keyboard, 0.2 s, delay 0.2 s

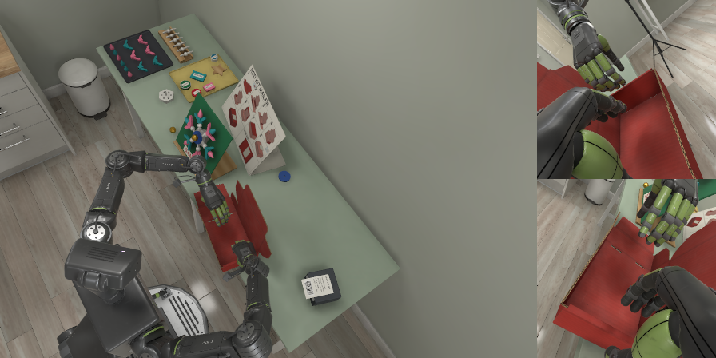R 28 1484 430, -4 100 1, -38 -3 93, 50, tips 15 14 124, 21 80 125, 4 80 126, -13 80 121, -27 82 109. L -81 1472 610, 14 96 -23, -51 27 82, 96, tips 15 12 123, 21 -104 125, 4 -107 125, -12 -107 121, -28 -104 103. Base. Camera 2444, 9 88 47, 100 -10 0

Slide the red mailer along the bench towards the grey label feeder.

R> x1
